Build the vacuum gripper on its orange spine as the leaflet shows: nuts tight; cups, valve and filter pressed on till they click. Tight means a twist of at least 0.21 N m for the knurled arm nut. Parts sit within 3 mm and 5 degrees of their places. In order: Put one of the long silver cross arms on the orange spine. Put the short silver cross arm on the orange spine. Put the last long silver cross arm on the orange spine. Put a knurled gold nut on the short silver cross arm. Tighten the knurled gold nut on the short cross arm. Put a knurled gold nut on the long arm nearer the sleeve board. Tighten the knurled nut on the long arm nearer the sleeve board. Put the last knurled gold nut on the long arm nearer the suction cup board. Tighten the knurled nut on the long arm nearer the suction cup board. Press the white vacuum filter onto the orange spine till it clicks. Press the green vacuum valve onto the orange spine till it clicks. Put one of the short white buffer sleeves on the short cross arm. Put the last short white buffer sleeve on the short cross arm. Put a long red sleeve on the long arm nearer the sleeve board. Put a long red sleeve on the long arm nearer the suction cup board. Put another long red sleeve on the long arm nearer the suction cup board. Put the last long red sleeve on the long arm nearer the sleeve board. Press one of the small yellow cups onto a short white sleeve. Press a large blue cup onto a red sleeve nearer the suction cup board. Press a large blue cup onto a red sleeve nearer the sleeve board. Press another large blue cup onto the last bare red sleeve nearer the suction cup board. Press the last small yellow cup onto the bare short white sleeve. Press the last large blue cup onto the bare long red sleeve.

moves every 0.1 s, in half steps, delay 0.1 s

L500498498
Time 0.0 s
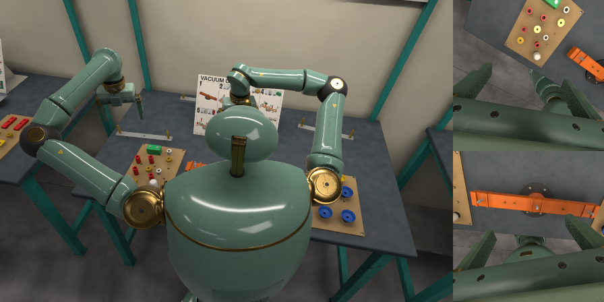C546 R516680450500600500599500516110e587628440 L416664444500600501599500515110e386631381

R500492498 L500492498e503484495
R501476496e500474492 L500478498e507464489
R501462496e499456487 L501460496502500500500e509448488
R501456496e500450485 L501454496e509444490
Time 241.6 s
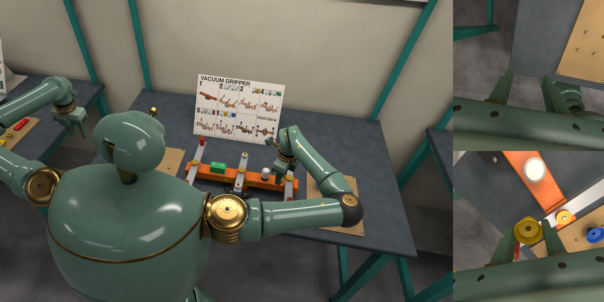C546 R556717421501600500555499583040e583662353 L363696455500600501598500480045e316653400

R395486500498484501500
R395488500500484502500
R397490500500482502500
R402492502500484502500
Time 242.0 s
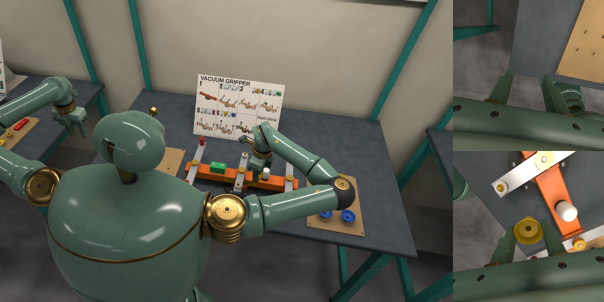C546 R534714422500600500544500590040e581660365 L362696455500600501598500480045e316653400

R407498501500484500500
R432506501500488500500
R459510500500494502500
R482508499
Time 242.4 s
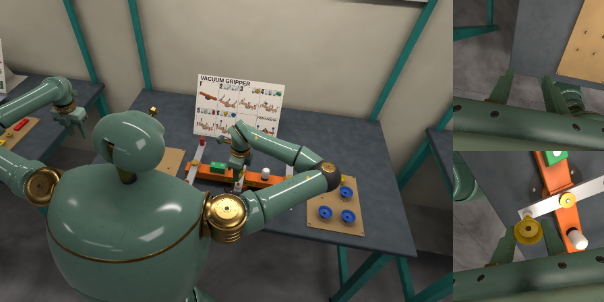C546 R516715422501600500535500594040e576660379 L362696455500600501598500480045e316653400

hold
hold
hold
R507504496
R516508494
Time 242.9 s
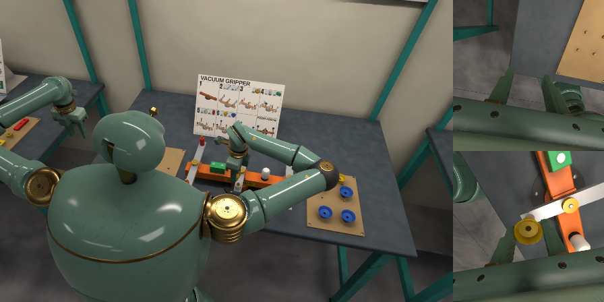C546 R515715422500600500535500594040e575661381 L362696455500600501598500480045e316653400

R516510494502500500500
R512510495
R507514498e504500493
R502518499e500500498
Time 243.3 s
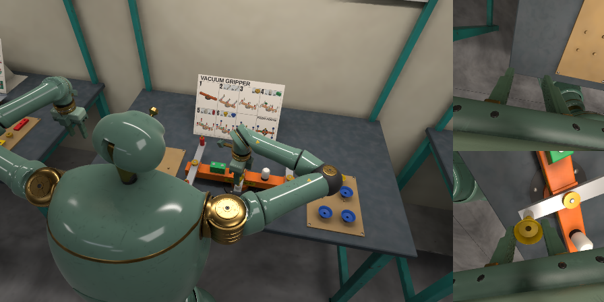C546 R518718421500600500535500594040e577662378 L363696455500600501598500480045e316653400

R500516500
R500512500
R500512500
R500512498
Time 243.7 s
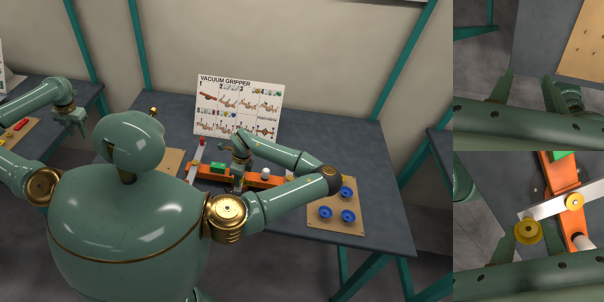C546 R518721421500600500535500594040e577662377 L362696455500600501598500480045e316653400

R500514498
R500512500
R500512500
hold
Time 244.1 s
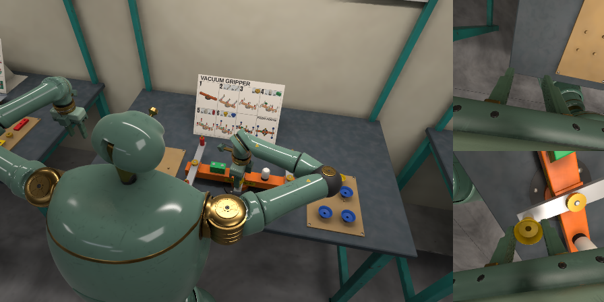C546 R518723421500600500535500594040e577663377 L362696454500600501598500480045e316653400

hold
R500504500
R500498500
R500496500
hold
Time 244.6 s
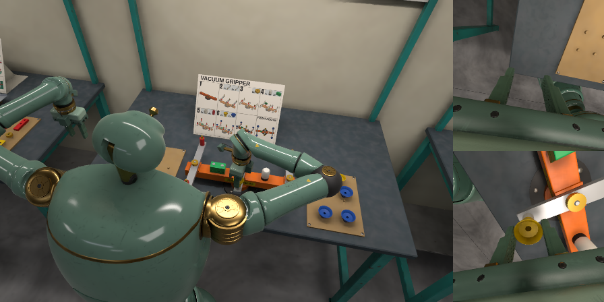C546 R518723421500600500535500594040e577663377 L363696455500600501598500480045e316653400

hold
R500496500500498500517
hold
hold
hold
